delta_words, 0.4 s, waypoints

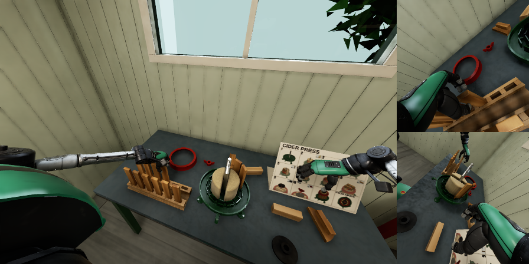R 466 500 324, 0 100 0, -86 0 51, 65, tips 15 6 124, 21 87 126, 4 87 126, -13 87 122, -27 89 109. L -196 601 494, 0 100 0, -35 0 -94, 36, tips 15 -21 124, 24 -73 125, 6 -72 125, -10 -40 66, -22 -39 59. Base. Camera 771, 0 58 81, 100 0 0

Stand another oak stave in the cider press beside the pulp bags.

R near 1 tipaway 0 close 1t500500500m500500500r500501500l500500500 L right 1 down 3 tipaway 0 close 6t500495500i500504500m500504500r500500499l500499500 B500500500
